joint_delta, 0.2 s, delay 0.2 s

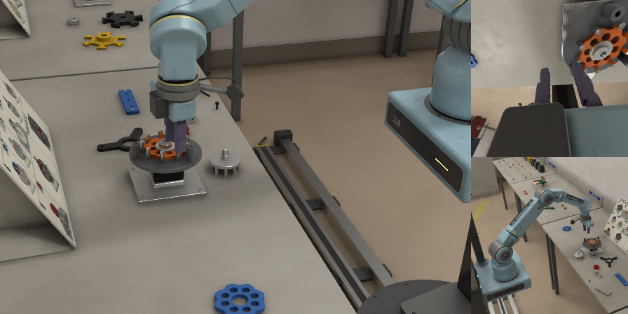R joints -13 50 -5 74 -13 65 -18, 674 117 129, 0 0 -100, 14 -99 0, 33. Torso joints 529. Base. Camera 921 1213 743, -26 -83 -49, -96 29 2

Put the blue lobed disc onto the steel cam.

R438529517457479516500500 B500500500
